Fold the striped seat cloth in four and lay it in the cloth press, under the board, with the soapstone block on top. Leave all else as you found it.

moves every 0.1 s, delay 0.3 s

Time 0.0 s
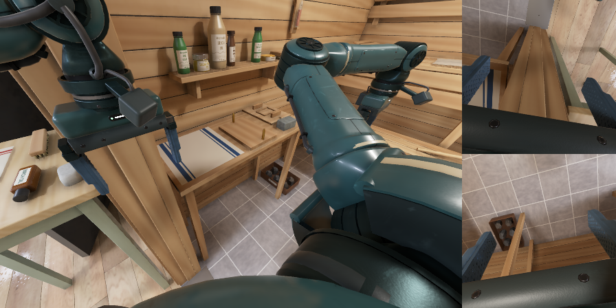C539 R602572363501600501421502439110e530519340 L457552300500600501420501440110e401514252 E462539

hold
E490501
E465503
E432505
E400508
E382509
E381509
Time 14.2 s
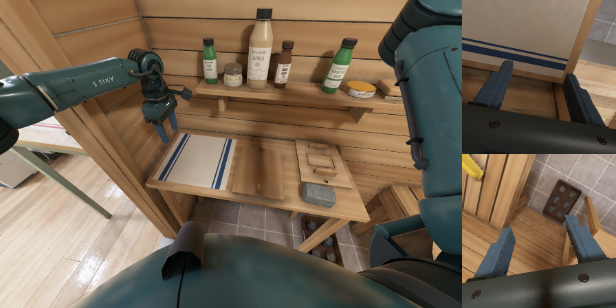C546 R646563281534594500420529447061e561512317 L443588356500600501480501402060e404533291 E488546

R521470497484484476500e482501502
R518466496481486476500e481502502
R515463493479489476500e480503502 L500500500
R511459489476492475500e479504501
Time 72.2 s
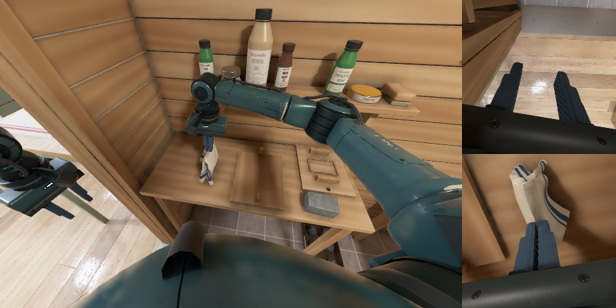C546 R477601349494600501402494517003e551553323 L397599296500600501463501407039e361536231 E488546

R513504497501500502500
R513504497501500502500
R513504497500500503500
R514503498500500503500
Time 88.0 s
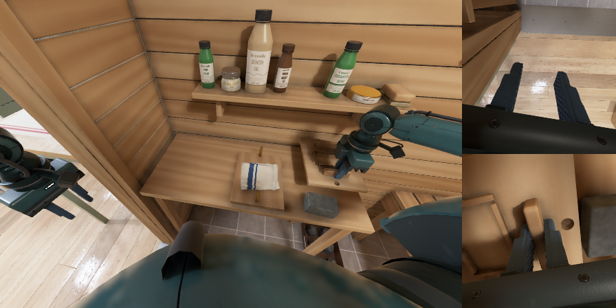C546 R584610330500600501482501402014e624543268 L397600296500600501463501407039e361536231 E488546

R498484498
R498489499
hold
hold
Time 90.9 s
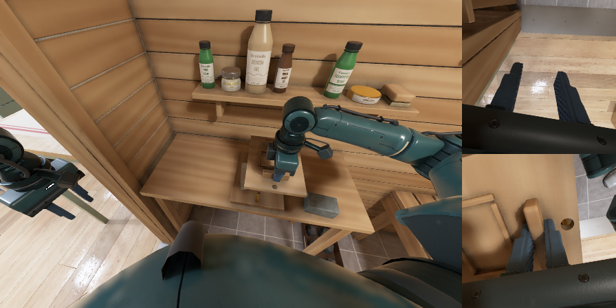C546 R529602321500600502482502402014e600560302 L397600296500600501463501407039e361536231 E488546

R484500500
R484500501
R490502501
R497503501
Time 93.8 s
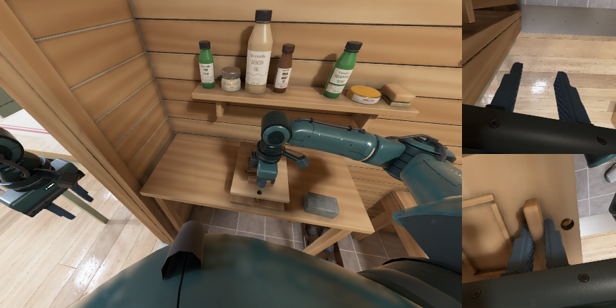C546 R520611321500600503482503402014e593566306 L397600296500600501463501407039e361536231 E488546

R500502500
hold
hold
hold
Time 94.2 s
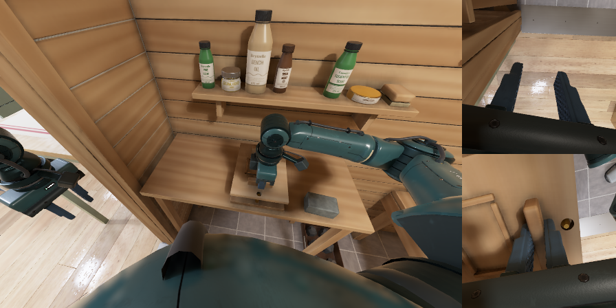C546 R520613321500600503482502402014e593567305 L397600296500600501463501407039e361536231 E488546

R500500501
R499502502
R499504502
R500504502500500500500
R501503501
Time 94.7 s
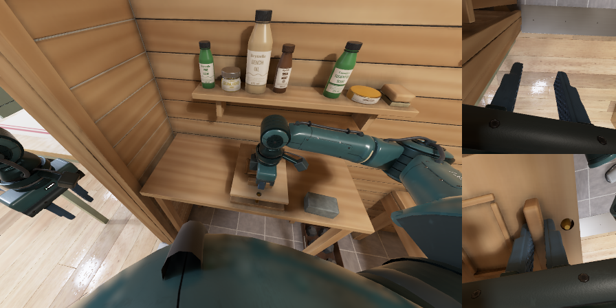C546 R520613322500600503482503402014e593567305 L397600296500600501463501407039e361536231 E488546

R500503500
R500504500
R499503500
R500503500
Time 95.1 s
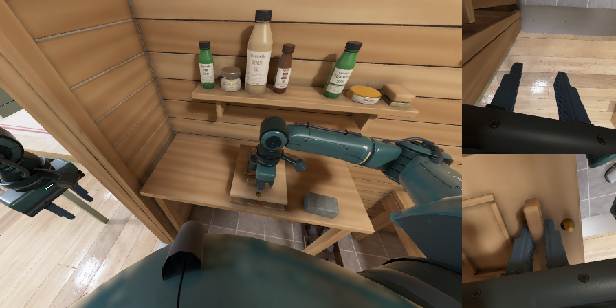C546 R520615322500600502482502402014e593567305 L397600296500600501463501407039e361536231 E488546

R500503500
R501504500
R501503500
R501503500
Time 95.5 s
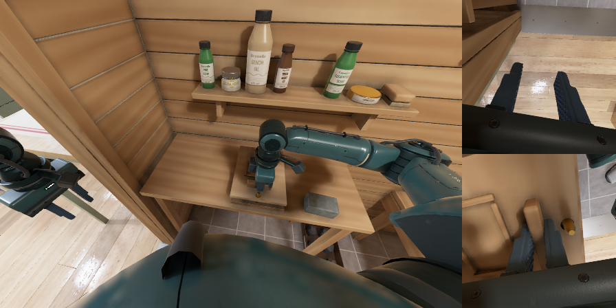C546 R520617322500600502482502402014e593568305 L397600296500600501463501407039e361536231 E488546

R500502500
R500502500
R500501499
R499501500
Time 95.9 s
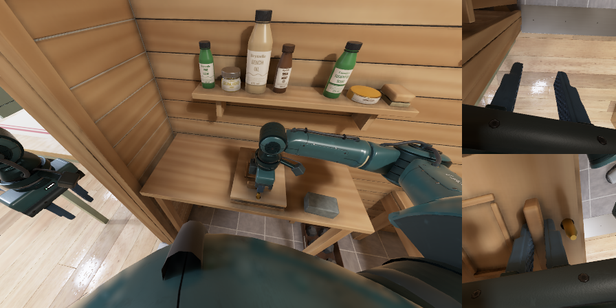C546 R520619322500600502482502402014e593569304 L397600296500600501463501407039e361536231 E488546

R499502500
R499502500
R500501500
R500501501
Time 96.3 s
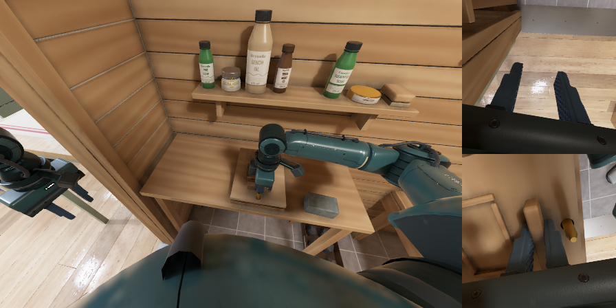C546 R520620322500600502482502402014e593569304 L397600296500600501463501407039e361536231 E488546

R500501501
R500501501
R500502501
R501502501
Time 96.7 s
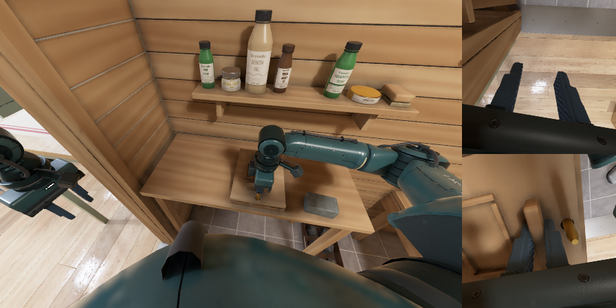C546 R520621322500600502482502402014e592570304 L397600296500600501463501407039e361536231 E488546

R501502500
R501502500
R501503501
R500499500
hold
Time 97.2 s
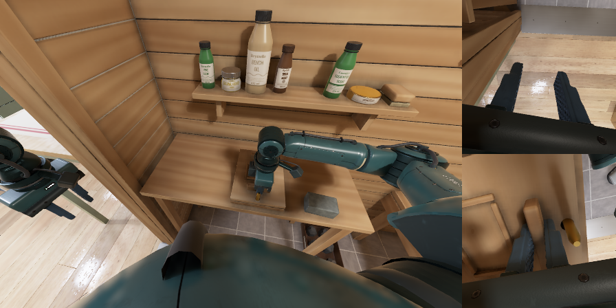C546 R520622322501600502482502402014e592570304 L397600296500600501463501407039e361536231 E488546

hold
hold
hold
hold
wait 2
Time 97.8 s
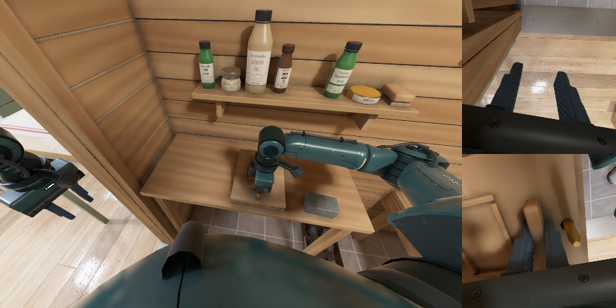C546 R520621322500600502482502402014e592570304 L397600296500600501463501407039e361536231 E488546

R500501501500500500514
R500501501500500500507
hold
hold
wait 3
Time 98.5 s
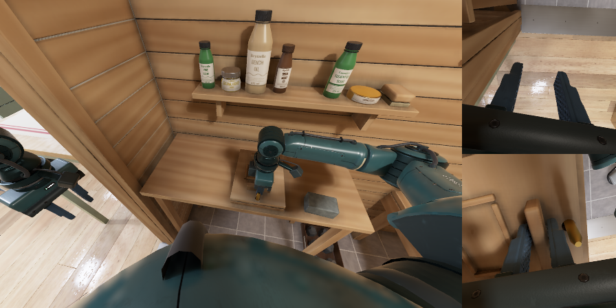C546 R520622322500600502482502402021e592570304 L397600296500600501463501407039e361536231 E488546

R500495500
R500489500
R500485501
R500484501500500500504
R499482501
R499481500
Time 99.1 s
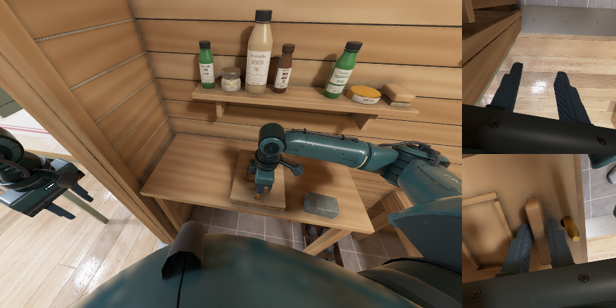C546 R520618323500600502482502402021e592569305 L397600296500600501463501407039e361536231 E488546

R499480500
R500480500
R500487500
R500495500500500500503
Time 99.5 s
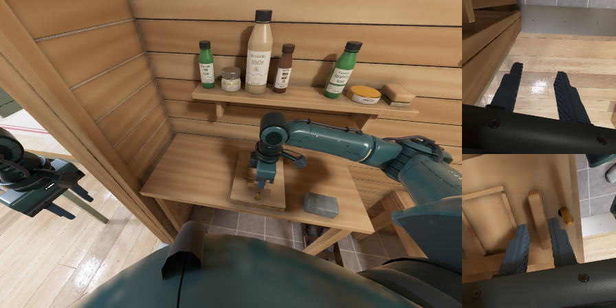C546 R520610323500600502482502402025e592566306 L397600296500600501463501407039e361536231 E488546

hold
R500500500500500500497
hold
hold
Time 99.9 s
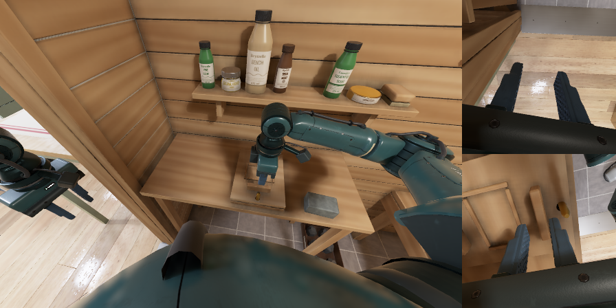C546 R520606323500600502482502402028e592565307 L397600296500600501463501407039e361536231 E488546

hold
R511496497500500500522
R522492494
R528490492
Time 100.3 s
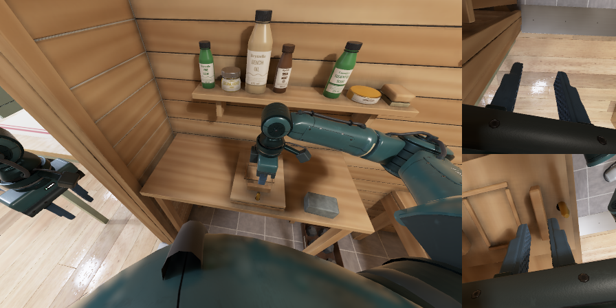C546 R520606322500600502482502402023e592564307 L397600296500600501463501407039e361536231 E488546

R528490491499500500540
R531494490499501500536
R534499490500502500500
R535501490500503500500
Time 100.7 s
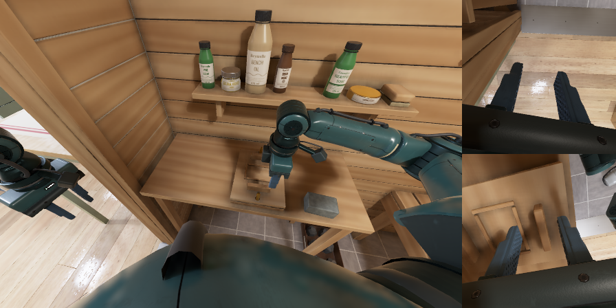C546 R530603320500600502482502402053e602561301 L397600296500600501463501407039e361536231 E488546

R534500491499503500500
R534499491499503500500
R534499491500503500500
R533501491500503500500
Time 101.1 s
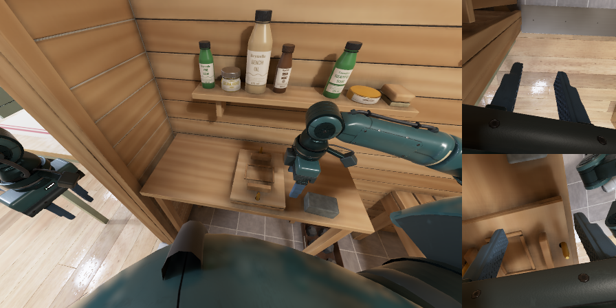C546 R545602315500600502478502402080e614554288 L397600296500600501463501407039e361536231 E488546

R532502492
R527504493500501500500
R522506495
R520508496
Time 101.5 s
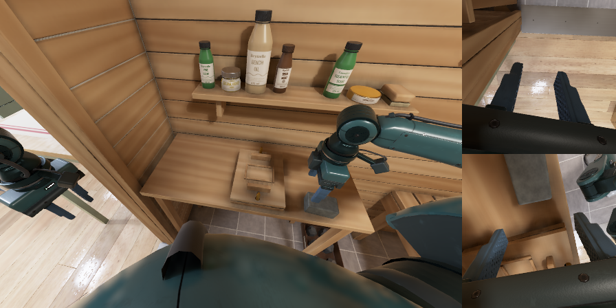C546 R559603312500600501475501403080e623545273 L397600296500600501463501407039e361536231 E488546

R519508497
R512505498
hold
hold
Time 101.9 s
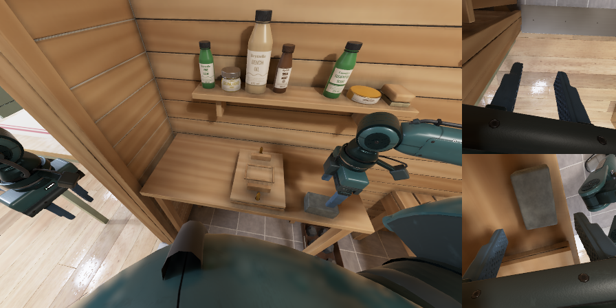C546 R568606310499600502474501403080e626539264 L397600296500600501463501407039e361536231 E488546

hold
R500509501500501500497
R500519502500501500507
R500523501
R501522500500500499500
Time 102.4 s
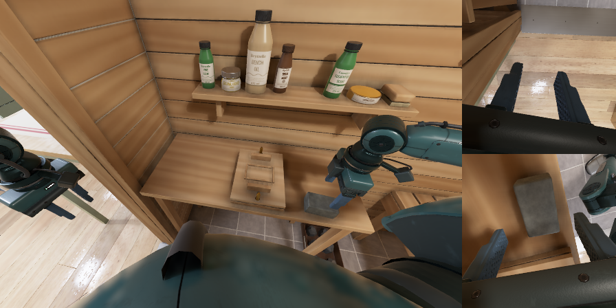C546 R569606310500600502474502403080e626538263 L397600296500600501463501407039e361536231 E488546

R502521499
R502521499
R502517499
R500513499
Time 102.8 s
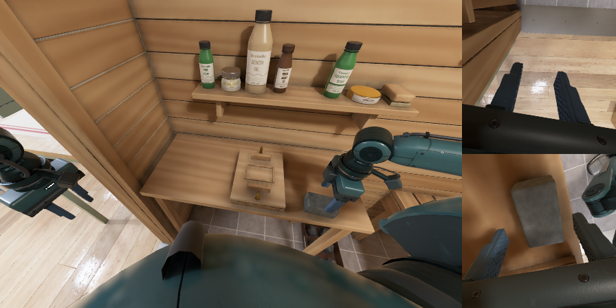C546 R569616310500600501473501404077e625541266 L397600296500600501463501407039e361536231 E488546

R500510500
R500509500
R501509500
R501508500
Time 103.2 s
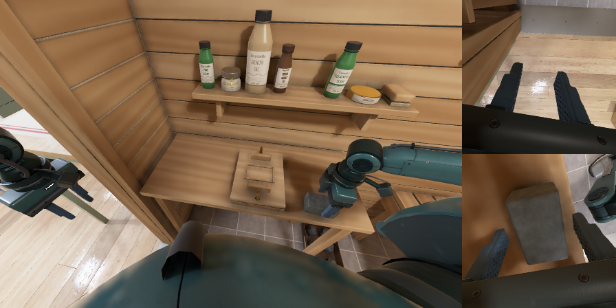C546 R569622310500600501473501404077e625543267 L397600296500600501463501407039e361536231 E488546

R501505500
hold
hold
R500500500
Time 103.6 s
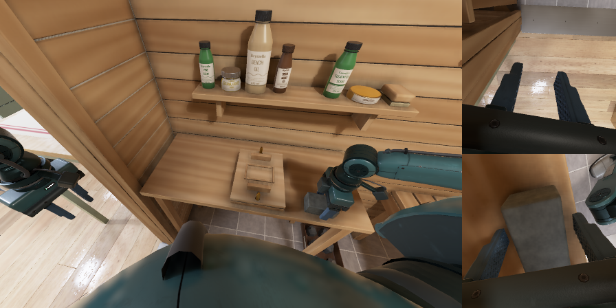C546 R570626310500600501473501404077e625544267 L397600296500600501463501407039e361536231 E488546

R500500500500501500487
hold
R500501500
R500501500500500501460
R500501500500500501460
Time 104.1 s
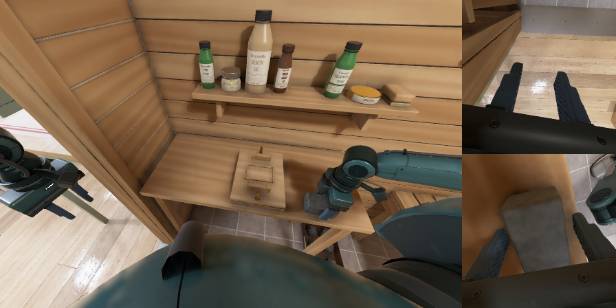C546 R570626310500600501473501404069e625544267 L397600296500600501463501407039e361536231 E488546

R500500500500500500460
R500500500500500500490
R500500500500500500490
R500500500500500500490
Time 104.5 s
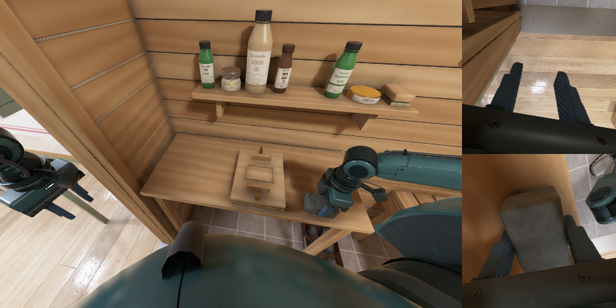C546 R570627310500600501473501404055e625544267 L397600296500600501463501407039e361536231 E488546

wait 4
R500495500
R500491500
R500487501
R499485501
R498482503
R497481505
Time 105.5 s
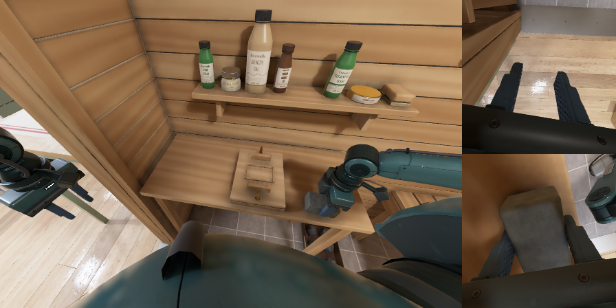C546 R570624310500600501473501404055e625543266 L397600296500600501463501407039e361536231 E488546

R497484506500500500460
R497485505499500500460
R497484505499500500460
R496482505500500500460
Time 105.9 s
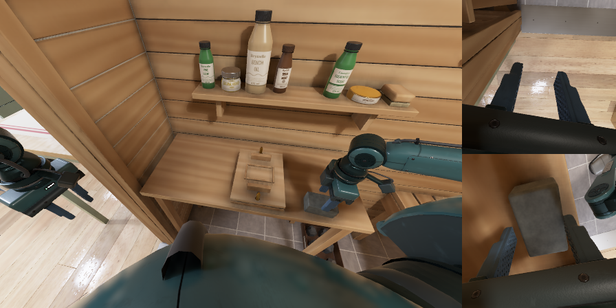C546 R569617311499600502473501404055e625542266 L397600296500600501463501407039e361536231 E488546

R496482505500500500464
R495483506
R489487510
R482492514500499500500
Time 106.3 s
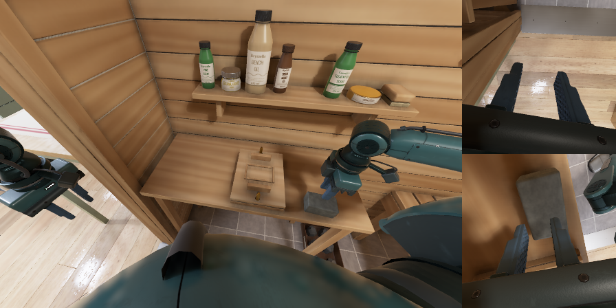C546 R567608314500600501472501404014e625542267 L397600296500600501463501407039e361536231 E488546

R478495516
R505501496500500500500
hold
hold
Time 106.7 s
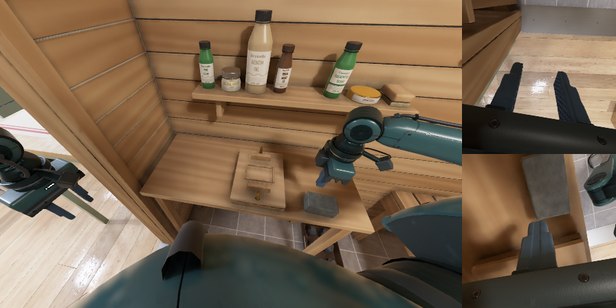C546 R561605319499600501473501404000e622548275 L397600296500600501463501407039e361536231 E488546

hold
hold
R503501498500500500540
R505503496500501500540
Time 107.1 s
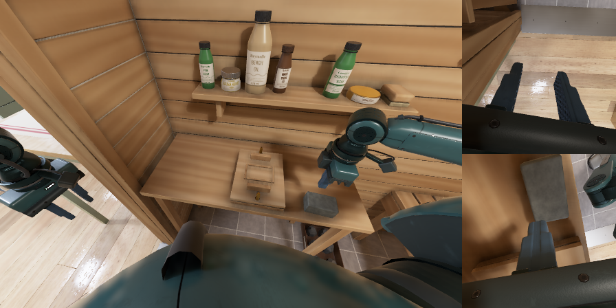C546 R564606316499600501473501404000e624544271 L397600296500600501463501407039e361536230 E488546

R506504494500501500540
R507504493500500499540
R506503493500500499540
R506504493500500500540
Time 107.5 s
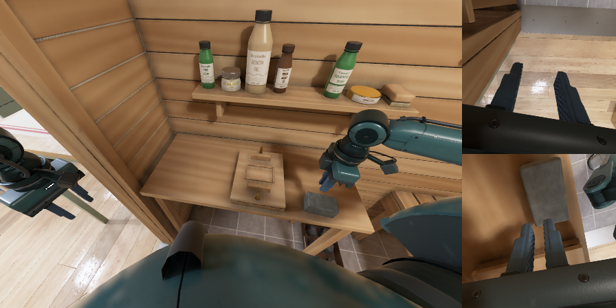C546 R566607315499600501472501404022e624543269 L397600296500600501463501407039e361536231 E488546

R505504495500500500537
R504505496
R503505497
R502506498
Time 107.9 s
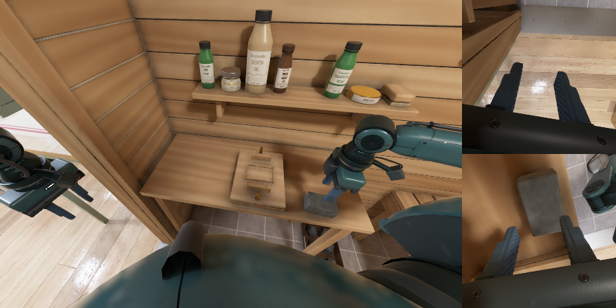C546 R569609312500600501472501404063e625540266 L397600296500600501463501407039e361536231 E488546

R503506498
R503507498
R502511498
R500515499
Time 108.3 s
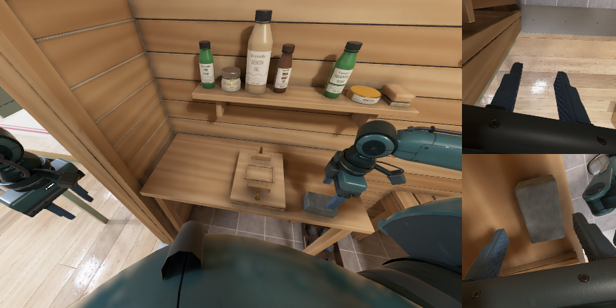C546 R570611311500600501473501404077e626539264 L397600296500600501463501407039e361536231 E488546

R500517500
R500517501
R499516501
R499516500
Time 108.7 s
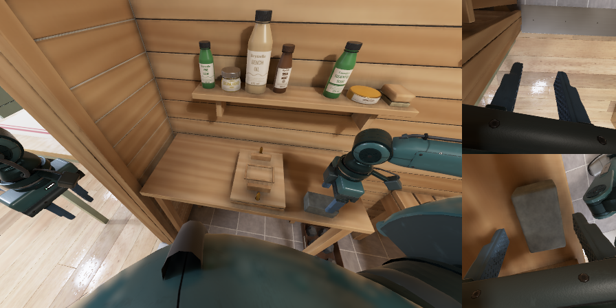C546 R570617310500600501472501404077e625540265 L397600296500600501463501407039e361536231 E488546

R500513500
R500510500
R500509499
R500508499
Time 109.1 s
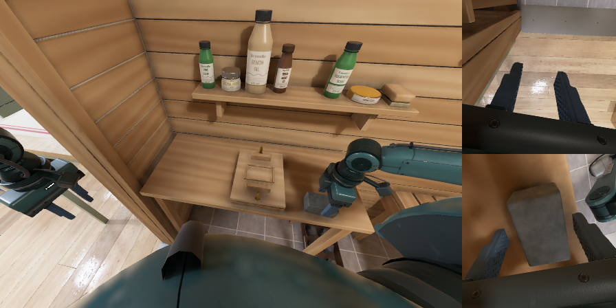C546 R570624311500600501472501404077e625543267 L397600296500600501463501407039e361536231 E488546

R500507500
R500507501
hold
hold
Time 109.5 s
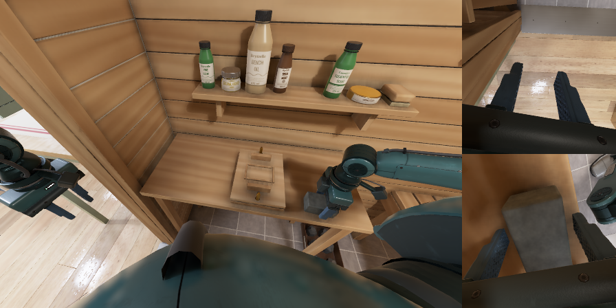C546 R570627310500600501472501404077e625544268 L397600296500600501463501407039e361536231 E488546

hold
R500500500500500500460
R500500500500500500460
R500500500500500500460
R500500500500500500460
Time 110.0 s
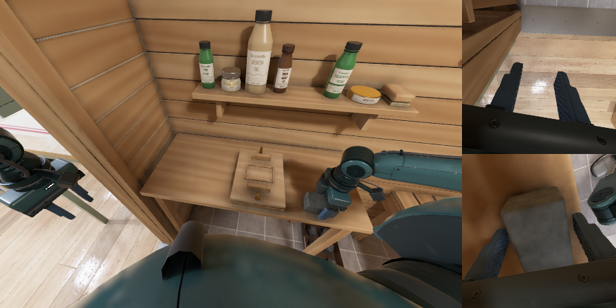C546 R570628311500600501472501404077e624545268 L397600296500600501463501407039e361536231 E488546

R500500500500500500460
R500500500500500500490
R500500500500500500490
R500500500500500500490
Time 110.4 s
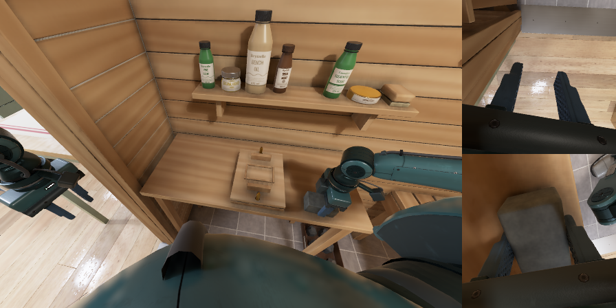C546 R570628311500600501472501404055e624545268 L397600296500600501463501407039e361536231 E488546

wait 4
R501499500
R501498500
hold
R499496500
R499495500
R499495500
R500495500
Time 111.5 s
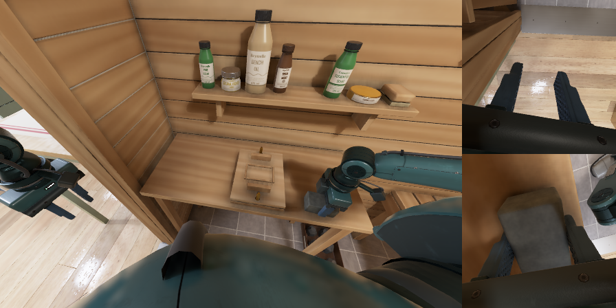C546 R570628310500600501472501404055e624545268 L397600296500600501463501407039e361536231 E488546

hold
hold
R500496500
hold
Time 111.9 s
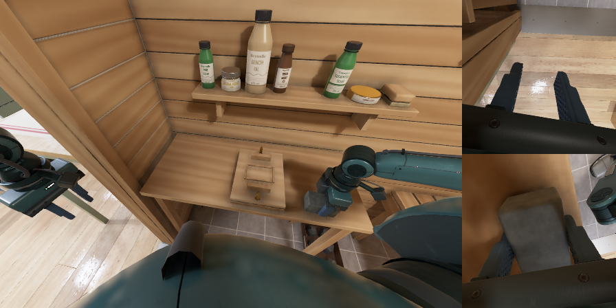C546 R570626310500600501472501404055e625544268 L397600296500600501463501407039e361536231 E488546

hold
hold
hold
hold
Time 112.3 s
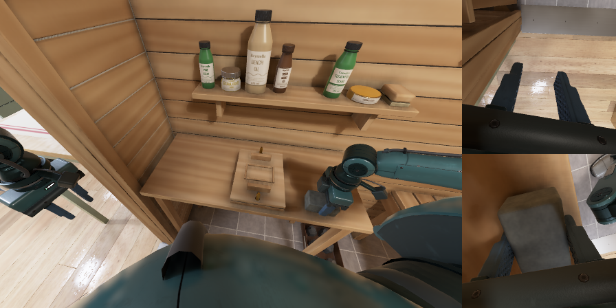C546 R570626310500600501472501404055e625544267 L397600296500600501463501407039e361536231 E488546

R500497500
R500496500
R500495501
R500494502
R499493504
R499492504501499500500
R499491505
